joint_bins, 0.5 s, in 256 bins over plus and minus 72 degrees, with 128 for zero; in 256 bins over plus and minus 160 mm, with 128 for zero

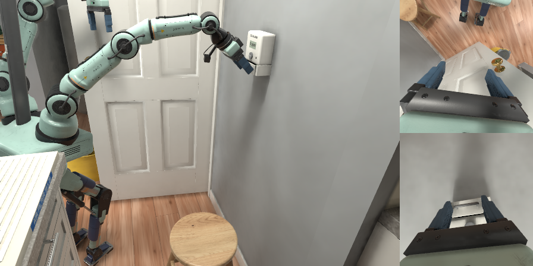R joints 42 24 -13 38 8 54 -11, 366 -720 1121, 50 -49 -71, 71 71 0, 68. L joints -62 28 -23 48 -11 113 36, 295 -20 1211, 0 0 -100, 0 100 0, 94. Torso joints 279. Camera -623 -1067 1368, 78 42 -47, 49 -87 3

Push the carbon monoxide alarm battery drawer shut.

120 102 127 170 121 111 127 213 128 127 128 130 128 127 128 255 128
